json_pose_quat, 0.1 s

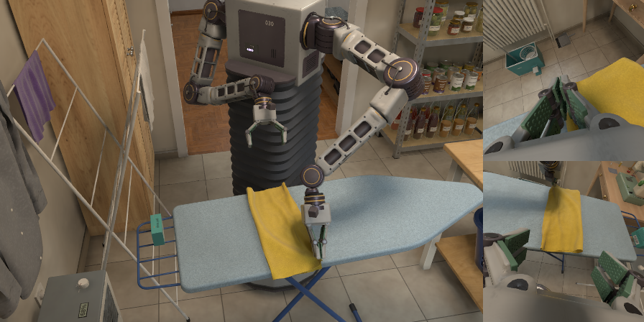R 349 188 1041, 55 47 -69, 64 -77 -1, 112. L 598 542 922, 51 43 -74, 65 -76 0, 2. Camera 1422 896 1917, -64 -49 -59, -59 81 -3
{"right": {"position": [0.349, 0.188, 1.041], "rotation": [0.139, -0.864, -0.313, -0.370], "gripper": 0.112}, "left": {"position": [0.598, 0.542, 0.922], "rotation": [0.122, -0.876, -0.323, -0.336], "gripper": 0.002}}

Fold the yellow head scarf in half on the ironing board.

{"left": {"position": [0.599, 0.542, 0.915], "gripper": 0.000}}
